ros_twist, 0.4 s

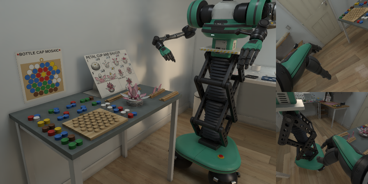R 85 -349 183, -45 38 -81, 60 80 4, 20, tips 15 22 124, 15 72 126, 6 43 74, -10 40 66, -22 39 59. L 415 292 277, 14 1 -99, -99 -4 -14, 96, tips 15 12 123, 21 -106 124, 4 -106 125, -13 -107 122, -28 -104 102. Base. Camera 1458 620 476, -67 -67 -32, -71 71 1

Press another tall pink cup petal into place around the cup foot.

right_twist: {linear: {x: 0.000, y: 0.000, z: 0.000}, angular: {x: 0.00, y: 0.00, z: 0.00}}
right_gripper: {position: 0.020}
right_thumb: {thumb_x: 0.000, thumb_y: 0.000, thumb_z: 0.000}
right_index: {index_x: 0.000, index_y: 0.000, index_z: 0.000}
right_middle: {middle_x: 0.000, middle_y: 0.000, middle_z: 0.000}
right_ring: {ring_x: 0.000, ring_y: 0.000, ring_z: 0.000}
right_little: {little_x: 0.000, little_y: 0.000, little_z: 0.000}
left_twist: {linear: {x: 0.000, y: 0.000, z: 0.000}, angular: {x: 0.00, y: 0.00, z: 0.00}}
left_gripper: {position: 0.096}
left_thumb: {thumb_x: 0.000, thumb_y: 0.000, thumb_z: 0.000}
left_index: {index_x: 0.000, index_y: 0.000, index_z: 0.000}
left_middle: {middle_x: 0.000, middle_y: 0.000, middle_z: 0.000}
left_ring: {ring_x: 0.000, ring_y: 0.000, ring_z: 0.000}
left_little: {little_x: 0.000, little_y: 0.000, little_z: 0.000}
cmd_vel: {linear: {x: -0.003, y: -0.026}, angular: {z: 0.054}}
